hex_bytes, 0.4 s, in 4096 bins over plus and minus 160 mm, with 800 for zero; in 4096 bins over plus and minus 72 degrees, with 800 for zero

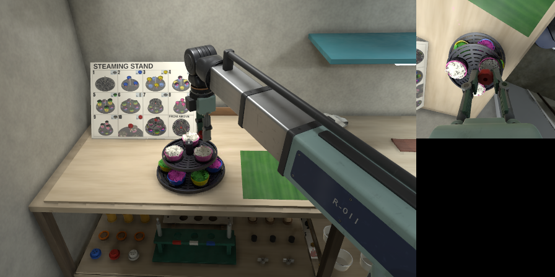R -25 483 770, 0 100 0, 42 0 -91, 29. Base. Camera 1456, -1 55 84, 100 3 0

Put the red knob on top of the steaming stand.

6E06A88177F980A625DAC800800800
